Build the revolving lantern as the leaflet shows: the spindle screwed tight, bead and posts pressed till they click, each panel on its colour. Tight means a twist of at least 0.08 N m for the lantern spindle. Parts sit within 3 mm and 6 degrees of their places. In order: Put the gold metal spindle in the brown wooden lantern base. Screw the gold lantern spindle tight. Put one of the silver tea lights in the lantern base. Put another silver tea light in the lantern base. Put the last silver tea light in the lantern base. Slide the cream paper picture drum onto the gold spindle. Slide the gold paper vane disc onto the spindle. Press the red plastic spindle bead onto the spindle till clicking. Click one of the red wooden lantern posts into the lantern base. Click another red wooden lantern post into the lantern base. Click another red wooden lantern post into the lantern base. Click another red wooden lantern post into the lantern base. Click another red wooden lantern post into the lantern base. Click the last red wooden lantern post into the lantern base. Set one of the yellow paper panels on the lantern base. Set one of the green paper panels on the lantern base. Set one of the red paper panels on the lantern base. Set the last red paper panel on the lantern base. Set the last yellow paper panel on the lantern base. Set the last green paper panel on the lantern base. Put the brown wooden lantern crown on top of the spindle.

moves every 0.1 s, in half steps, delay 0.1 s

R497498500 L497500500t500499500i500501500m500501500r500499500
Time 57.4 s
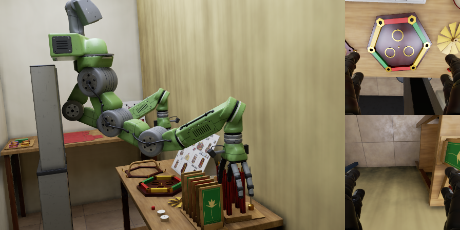C508 R547600526500600500470500595126t518426647i518574647m482574647r482426647e481565555 L486600689500600500530500405126t518574647i518426647m482426647r482574647e415565675

R496498502501496496500t500506500i500494500m500494500r500506500 L494504515499498502500t500494500i500506500m500506500r500494500
R496498502504492488500t500512500i500489500m500489500r500511500 L490512539498494506500t500488500i500512500m500512500r500488500
R494496501508488481500t500511500i500489500m500489500r500511500e475516497 L481520562497488508500t500489500i500512500m500512500r500488500e505484513
R496496499509484477500t500509499i500490499m500490499r500510499 L474526579496484509500t500491500i500511500m500511500r500489500e506484519
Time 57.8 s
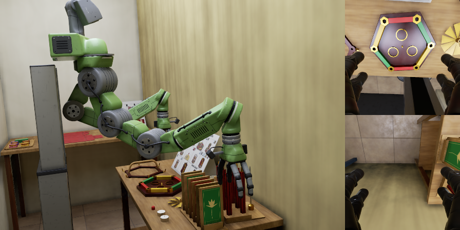C508 R547600526508600503465500594110t518437647i518563647m482563647r482437647e478567554 L484603696496600498534500406110t518563647i518437647m482437647r482563647e416563676

R496498499508484479500t500506500i500489500m500489500r500511500 L463528589496482509500t500494500i500511500m500511500r500489500e507490522
R496500499508488481500t500505500i500489500m500489500r500511500 L453528592498480510500t500495500i500511500m500511500r500489500e503494524
R497498500505492489500t500505500i500488500m500488500r500512500 L449522591497480508500t500495500i500511500m500511500r500489500e498490520
Rt500507500i500489500m500489500r500511500e489494502 L444520590498480506500t500493500i500511500m500511500r500489500
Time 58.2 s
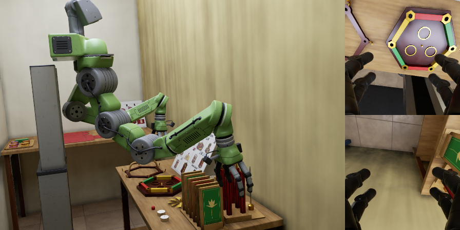C508 R547601526520598510456500590090t518444647i518550647m482550647r482450647e473572553 L475609715489599493548499412090t518555647i518450647m482450647r482550647e416561681

Rt500508500i500489500m500489500r500511500 L439516587499480504500t500492500i500511500m500511500r500489500
R496498502501500498500t500508500i500488500m500488500r500512500 L432514584500480503500t500491500i500512500m500512500r500488500
Rt500509500i500488500m500488500r500512500 L427506581502480501500t500491500i500512500m500512500r500488500
Rt500509500i500488500m500488500r500512500 L423504575503480500500t500491500i500512500m500512500r500488500
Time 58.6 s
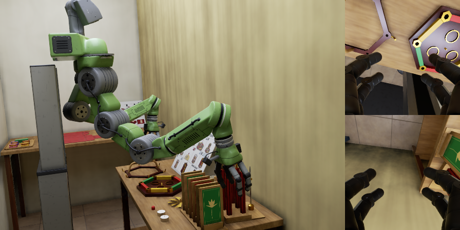C508 R547600526521597511456500590066t518454647i518536647m482536647r482464647e473571553 L461612733489599490560499420065t518545647i518464647m482464647r482536647e414561685

Rt500509500i500488500m500488500r500512500 L420500576504480498500t500492500i500512500m500512500r500488500
Rt500511500i500494500m500494500r500506500 L420498576504480498500t500489500i500506500m500506500r500494500
Rt500512500i500494500m500494500r500506500 L419496575506482499500t500488500i500506500m500506500r500494500
Rt500512500i500496500m500496500r500504500 L415498570506482499500t500488500
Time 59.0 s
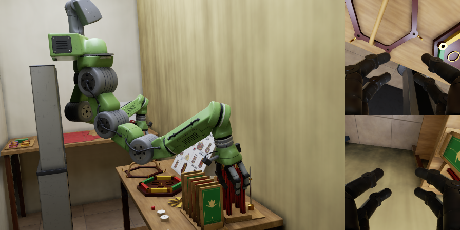C508 R547600526521597511456500590043t518468647i518526647m482526647r482474647e473571553 L444611749492599491571499430042t518532647i518474647m482474647r482526647e410561689

Rt500502499i500495499m500495499r500505499 L411498565505482496500t500498499i500506499m500506499r500494499
Rt500504498i500490497m500490497r500510497 L410496562507482497500t500495498i500510497m500510497r500490497
Rt500501500i500499500m500499500r500501500 L411492557507482497500t500498500i500501500m500501500r500499500
Rt500505499i500497499m500497499r500503499 L409494556508480496500t500494499i500504499m500504499r500496499
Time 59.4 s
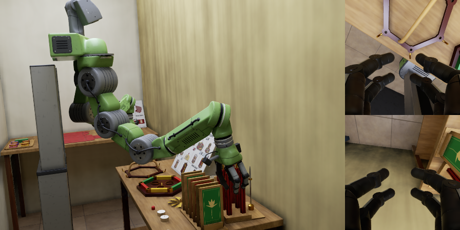C508 R547600526521597511456500590029t518474646i518519645m482519645r482481645e473571553 L426611762496600493580499440027t518525646i518482645m482482645r482518645e406561693

Rt500507499i500494498m500494498r500506498 L412494556508482496500t500500501i500495501m500495501r500505501e481492523
Rt500502501i500503501m500503501r500497501 L418492555508484499500t500499501e483490527
Rt500500501i500500501m500500501r500500501 L431492547507486497500t500500501i500496501m500496501r500504501e484496526
Ri500506502m500506502r500494502 L448496537506488499500e487500522
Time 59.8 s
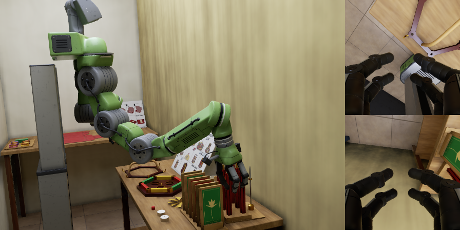C508 R547600526521597511456500590026t518478646i518519646m482519646r482481646e473571553 L409610773500600498587499451030t518523647i518478646m482478646r482522646e402560699

L468496522
L487498508502498501500
hold
Ri500501500m500501500r500499500 L498498499
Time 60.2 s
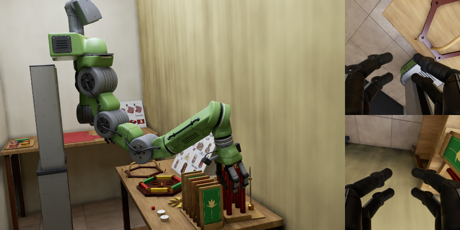C508 R547600526521597511456500590029t518477646i518522647m482522647r482478647e473571553 L405609776500600499589500454030t518523647i518477647m482477647r482523647e401560701

hold
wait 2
R496496499 L497500500
hold
hold
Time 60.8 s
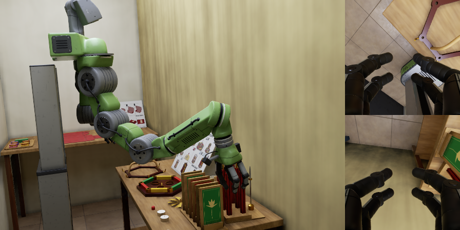C508 R547600526521597510456500590029t518477646i518523647m482523647r482477647e473571553 L404609776499600499589500454030t518523647i518477647m482477647r482523647e401560701

R500498503
R508494523
R518490547
R528488571
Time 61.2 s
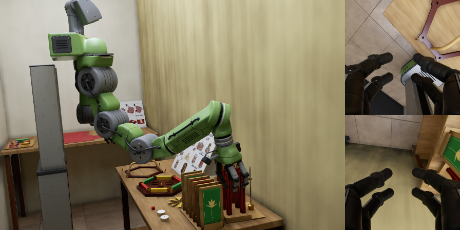C508 R548599529521597510456500590029t518477646i518523647m482523647r482477647e474571555 L404609776499600499589500454030t518523647i518477647m482477647r482523647e401560701

R535488590
R542486597
R545484600500500500500
R545482600
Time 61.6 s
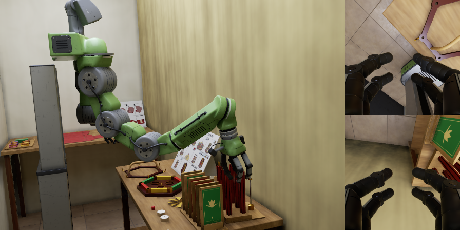C508 R557597549520597510456500590029t518477646i518523647m482523647r482477647e479570563 L404609776499600499589500454030t518523647i518477647m482477647r482523647e401560701

R545482597
R543482596
R541486595
R542494597
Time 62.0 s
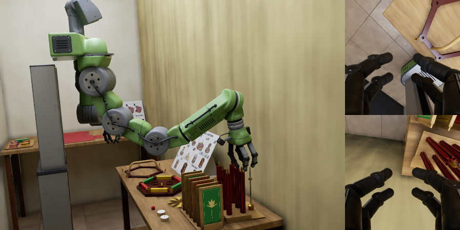C508 R566594570520598510456500590029t518477646i518523647m482523647r482477647e486566572 L404609776499600499589500454030t518523647i518477647m482477647r482523647e401560701

R541504602
R539510601
R538514595
R536520591
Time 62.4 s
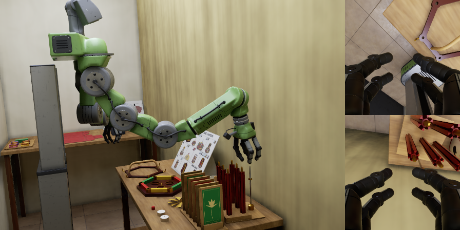C508 R575595592520598510456500590029t518477646i518523647m482523647r482477647e492562582 L404609776499600499589500454030t518523647i518477647m482477647r482523647e401560701

R532526583
R522530559
R513528531
R505518511
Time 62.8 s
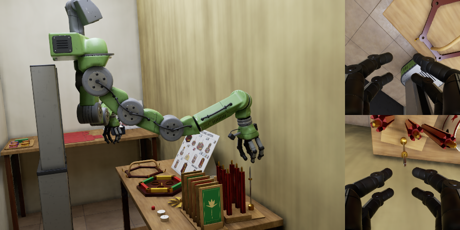C508 R581601608519598510456500590029t518477646i518523647m482523647r482477647e496559589 L404609776499600499589500454030t518523647i518477647m482477647r482523647e401560701

R500510503
hold
hold
hold
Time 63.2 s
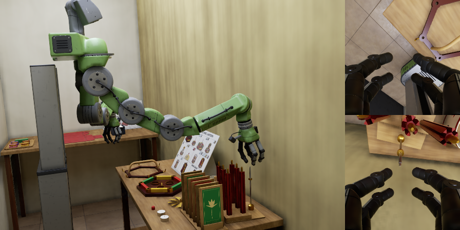C508 R582603609520597510456500590029t518477646i518523647m482523647r482477647e495560589 L404609776499600499589500454030t518523647i518477647m482477647r482523647e401560701

hold
hold
hold
R498498496
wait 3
